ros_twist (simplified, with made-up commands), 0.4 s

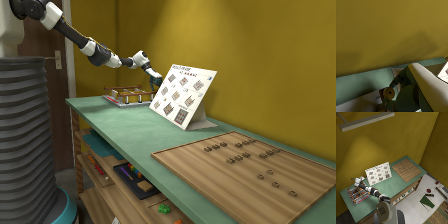R 390 -712 876, -1 0 -100, -27 -96 0, 14, tips 16 27 124, 15 67 126, 7 45 62, -10 42 56, -22 42 51. Base. Camera -1048 -721 1126, 96 -5 -27, -4 -100 5

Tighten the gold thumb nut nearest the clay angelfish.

twist: {linear: {x: -0.001, y: 0.002, z: 0.000}, angular: {x: 0.00, y: 0.01, z: 1.66}}
gripper: {position: 0.023}
thumb: {thumb_x: -0.002, thumb_y: -0.012, thumb_z: 0.000}
index: {index_x: 0.000, index_y: 0.010, index_z: 0.000}
middle: {middle_x: 0.000, middle_y: -0.001, middle_z: 0.018}
ring: {ring_x: 0.001, ring_y: 0.000, ring_z: 0.013}
little: {little_x: -0.001, little_y: -0.003, little_z: 0.011}
cmd_vel: {linear: {x: 0.000, y: 0.000}, angular: {z: 0.000}}
